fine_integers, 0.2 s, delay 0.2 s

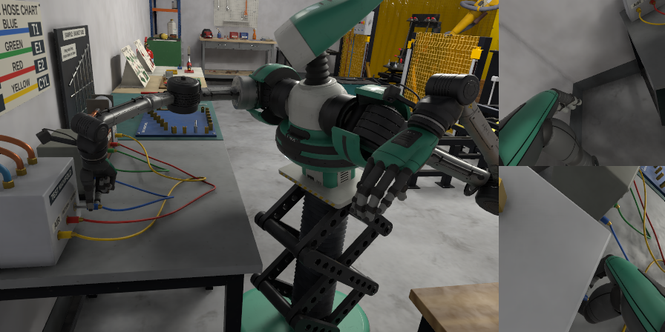R 657 -147 55, 17 26 -95, -36 -88 -30, 10, tips 14 33 124, 24 57 125, 6 59 125, -10 43 56, -22 42 51. L 261 402 232, 0 0 -100, -100 0 0, 96, tips 15 12 123, 21 -106 124, 4 -106 125, -13 -107 122, -28 -104 102. Base. Camera 775 761 520, -51 -78 -38, -85 53 5
65679,-14691,5550,-27913,5533,-1635,980,1444,3340,12446,2367,5739,12525,649,5900,12509,-969,4325,5564,-2210,4204,5050,26110,40177,23240,22221,-22199,-6,9600,1504,1198,12309,2111,-10567,12423,399,-10621,12529,-1255,-10690,12154,-2814,-10438,10222,0,0,0

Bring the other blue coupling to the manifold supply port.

65709,-14939,5654,-27905,5551,-1636,0,1934,6458,11129,2070,4178,11915,533,4444,11788,-982,4257,5596,-2179,4207,5042,26084,40180,23247,22224,-22200,-3,9600,1503,1197,12309,2111,-10565,12424,399,-10618,12530,-1255,-10691,12154,-2814,-10436,10223,2,0,0
